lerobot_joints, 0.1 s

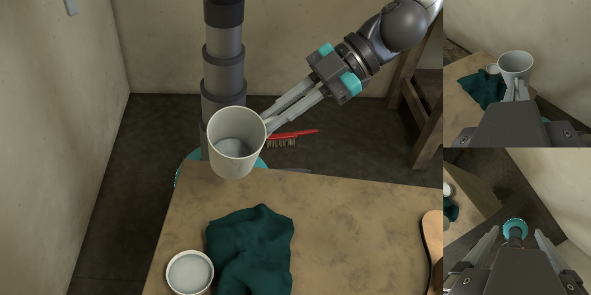R joints 103 16 -85 89 102 -98 74, 400 13 1177, 0 0 -100, 0 -100 0, 80. L joints 88 129 -110 122 133 -32 -45, 277 395 1071, 74 -35 -57, -20 -93 32, 7. Torso joints 354. Camera 634 668 1473, -47 -51 -72, -73 68 0
{"right_j1.pos": 102.6, "right_j2.pos": 16.4, "right_j3.pos": -85.4, "right_j4.pos": 88.8, "right_j5.pos": 102.1, "right_j6.pos": -98.2, "right_j7.pos": 73.8, "right_grip.pos": 100, "left_j1.pos": 88.2, "left_j2.pos": 128.7, "left_j3.pos": -109.9, "left_j4.pos": 121.6, "left_j5.pos": 133.0, "left_j6.pos": -32.0, "left_j7.pos": -45.3, "left_grip.pos": 9, "t1.pos": 353.9}

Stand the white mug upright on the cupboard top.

{"right_j1.pos": 102.5, "right_j2.pos": 16.5, "right_j3.pos": -85.4, "right_j4.pos": 89.0, "right_j5.pos": 102.0, "right_j6.pos": -98.2, "right_j7.pos": 73.8, "right_grip.pos": 100, "left_j1.pos": 94.3, "left_j2.pos": 134.9, "left_j3.pos": -112.5, "left_j4.pos": 118.4, "left_j5.pos": 134.5, "left_j6.pos": -42.3, "left_j7.pos": -59.3, "left_grip.pos": 0, "t1.pos": 354.7}
